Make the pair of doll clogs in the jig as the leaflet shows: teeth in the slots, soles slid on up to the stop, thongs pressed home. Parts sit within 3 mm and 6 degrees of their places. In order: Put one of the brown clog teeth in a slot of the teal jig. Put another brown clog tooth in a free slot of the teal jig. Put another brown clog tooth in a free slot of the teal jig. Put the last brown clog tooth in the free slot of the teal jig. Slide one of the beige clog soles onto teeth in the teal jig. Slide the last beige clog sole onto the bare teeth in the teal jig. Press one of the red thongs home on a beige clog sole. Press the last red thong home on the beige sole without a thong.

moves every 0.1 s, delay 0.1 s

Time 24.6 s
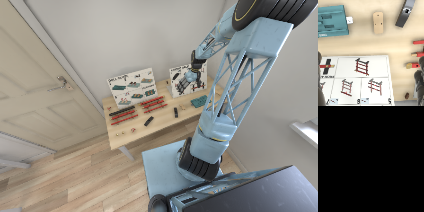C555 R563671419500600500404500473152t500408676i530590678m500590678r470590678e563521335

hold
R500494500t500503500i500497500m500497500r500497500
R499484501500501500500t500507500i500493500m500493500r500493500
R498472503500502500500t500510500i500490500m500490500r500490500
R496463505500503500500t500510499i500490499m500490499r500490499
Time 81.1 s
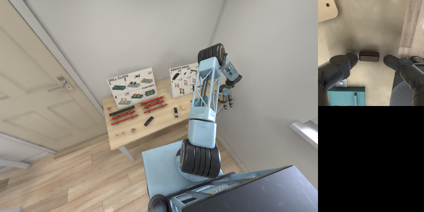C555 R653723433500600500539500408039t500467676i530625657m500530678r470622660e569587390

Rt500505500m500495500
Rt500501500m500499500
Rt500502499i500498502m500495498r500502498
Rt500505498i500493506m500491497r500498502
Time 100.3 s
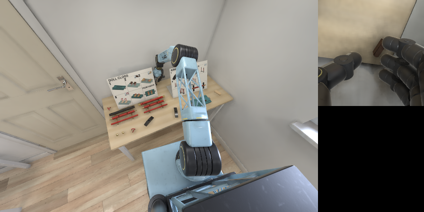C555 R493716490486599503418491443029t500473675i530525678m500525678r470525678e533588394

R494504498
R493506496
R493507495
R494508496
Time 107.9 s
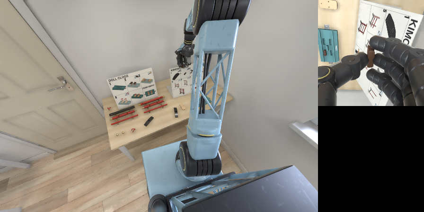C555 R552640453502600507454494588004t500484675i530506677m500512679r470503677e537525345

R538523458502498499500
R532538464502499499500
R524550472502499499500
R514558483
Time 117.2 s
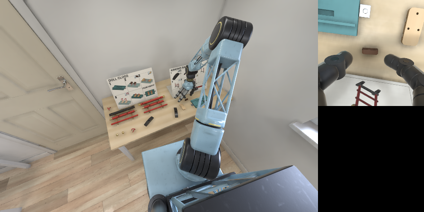C555 R570713434508599486412500452048t500460676i530625657m500531678r470625657e568553371

Rt500501500i500499500m500499500r500500499
Rt500502500m500502500
R500500500i500502498
Rt500503500r500505496
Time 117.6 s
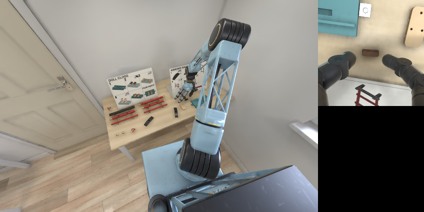C555 R570715434508599486412500452041t500465676i530620661m500529678r470621660e568555373

Ri500505496r500505496
Rt500501500i500504496
Ri500502498r500502498
hold
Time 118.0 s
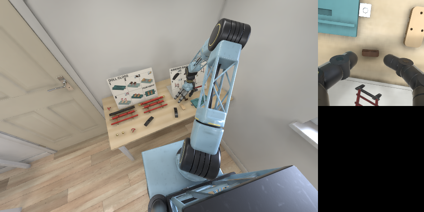C555 R570715434508599486412500452041t500467676i530624657m500531678r470624657e568555373

R500501500
R499506500500501500500
R498512500
R498516500500501500500
R499517501
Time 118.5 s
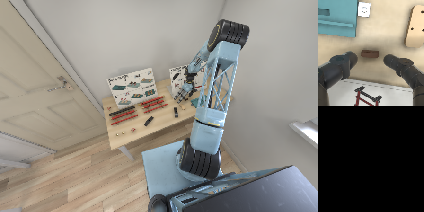C555 R570717434507599486412500453041t500467676i530625657m500531678r470625657e568557374

R500513501
R500508501
R499504500
hold
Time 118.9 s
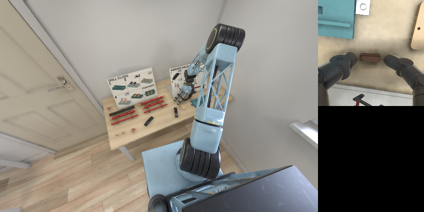C555 R570723434507599486411500454041t500467676i530625657m500531678r470625657e568561377

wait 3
Rt500502500m500499500
Rt500505500m500495500
R501500500t500509500m500492500
Rt500505500m500496500
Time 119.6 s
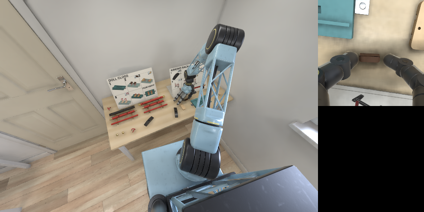C555 R570723434507599486411500454038t500468676i530625657m500529678r470625657e568561377

Rt500501500m500499500
Rt500502499i500498502m500495499r500498501
Rt500505498i500493506m500491497r500493506
Ri500493506r500493506
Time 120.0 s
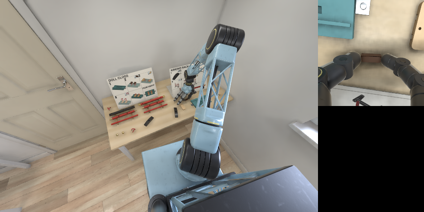C555 R570724434507599486411500454030t500472676i530624657m500526678r470623658e568561377

Rt500506499i500492506m500491498r500492506
Ri500492506m500492498r500492506
Ri500492506r500492506
R500498499i500492505r500492505
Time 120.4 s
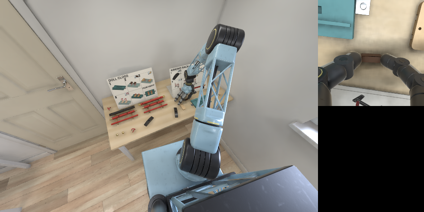C555 R570724434507599486411500454029t500473676i530614666m500525678r470613666e568561377

R500495499t500505498i500492505r500492505
R500488500i500492505r500492505
R501480500i500492504r500492504
R507473500500501500500
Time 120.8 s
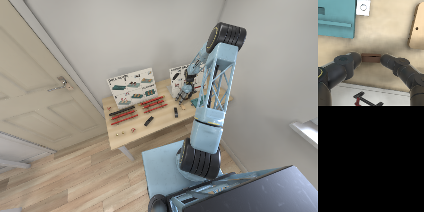C555 R570720434507599486411500453029t500473676i530604672m500525678r470604672e568559376

R515470499i500496502r500496502
R530476499500502500500i500497501r500498501
R544485500
R554493501499502500500
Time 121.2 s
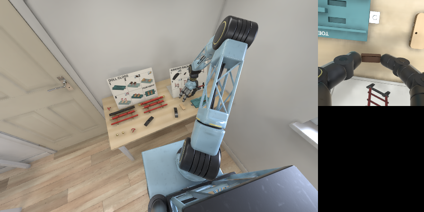C555 R579709434507599486411501455029t500473676i530598675m500525678r470598675e571552370

R557497502499503500500
R552501501
R546504500500502500500
R537509500
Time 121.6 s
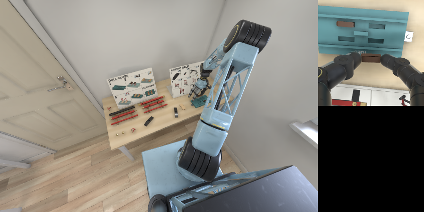C555 R601709434506599485409500458029t500473676i530597675m500525678r470598675e583555367

R529513501
R518517501
R509516501
R502512499
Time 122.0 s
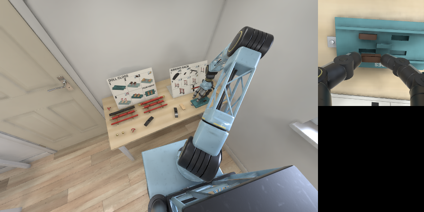C555 R611714435506599485409499459029t500473676i530597675m500525678r470598675e590561368

R501506500
R500502500
hold
hold
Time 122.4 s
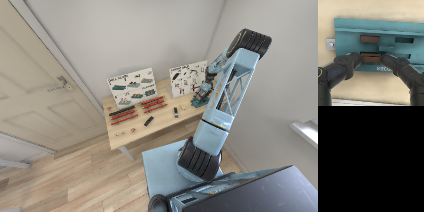C555 R612717435507599485409500459029t500473676i530597675m500525678r470598675e591563369

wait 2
R501503501
R503506502
R503507502
R502505501500501500500
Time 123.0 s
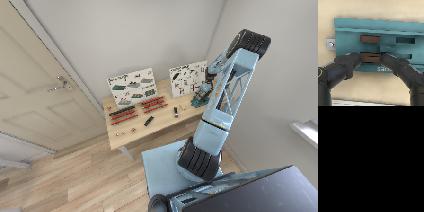C555 R613718435507599485409500459029t500473676i530597675m500525678r470598675e591564370

hold
hold
hold
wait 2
R500501500
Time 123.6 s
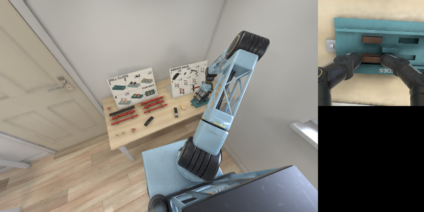C555 R613719435506599485409500459029t500473676i530597675m500525678r470598675e591565370

R500502500500499501500
R500502500
R500502500
hold
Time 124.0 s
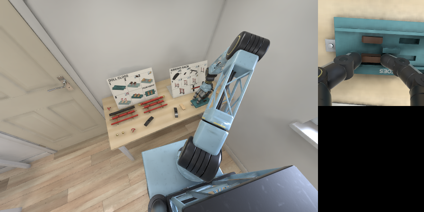C555 R613720435506599485409499459029t500473676i530597675m500525678r470598675e592566370

R500501499
R500501499
hold
hold
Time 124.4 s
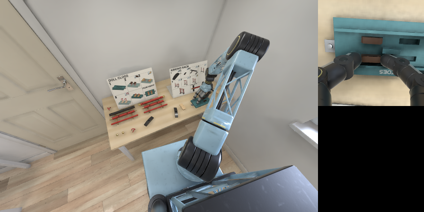C555 R613721435506599485409499459029t500473676i530597675m500525678r470598675e592566370

hold
Rt500504499m500494498
Rt500501500m500498500
Rt500499500m500501500
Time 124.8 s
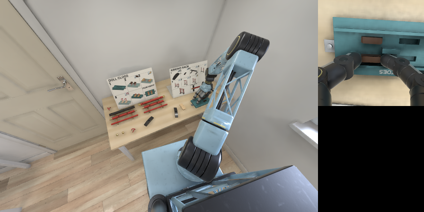C555 R613721435506599485409499459029t500473676i530597675m500525678r470598675e592566370

hold
Rt500499500m500501500
Rt500499500
Rt500497500m500503500
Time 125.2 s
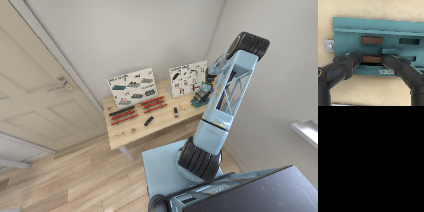C555 R613721435506599485409499459032t500471676i530597675m500527678r470598675e592566370

Rt500495500m500504500
Rt500497500
hold
Ri500510495r500510495
Ri500516491r500515491
